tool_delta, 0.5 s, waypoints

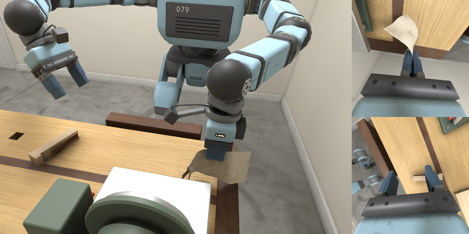R -248 271 512, 49 84 -24, -44 0 -90, 64. L 100 350 377, 0 100 0, 19 0 98, 3. Camera 1322, 2 57 82, 100 -4 0

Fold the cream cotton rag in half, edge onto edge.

R500500500 L500500500500500500503
